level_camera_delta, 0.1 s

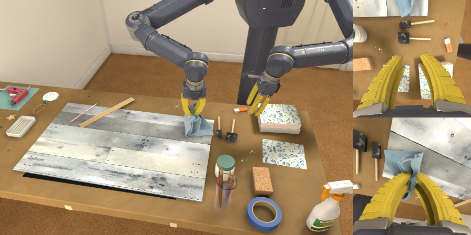R 57 765 926, -5 100 0, -100 -5 -8, 7. L 308 719 898, -26 96 3, 10 0 99, 42. Camera 1607, -1 65 76, 100 1 0

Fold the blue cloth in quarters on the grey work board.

R457501497500500496499 L500500500500500500499
